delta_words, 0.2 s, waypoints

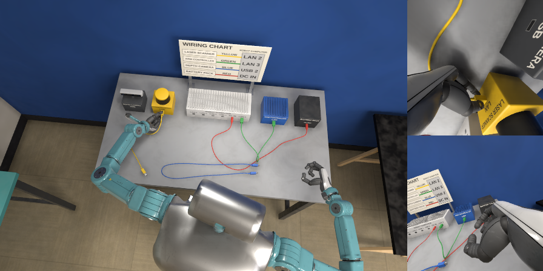R 451 1253 374, -74 50 44, 49 -4 87, 8, tips 18 30 106, 18 64 108, 7 43 74. L -221 1393 729, 59 8 80, -4 -99 13, 4, tips 13 -34 124, 16 -60 127, 7 -45 63. Base. Camera 1434, 1 92 40, 100 -1 0

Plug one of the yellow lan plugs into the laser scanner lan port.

R right 0 open 1t500500500i500500500m500500500 L left 14 up 3 near 20 tipaway 1 open 12t501509500i499490499m500501504 B500501500
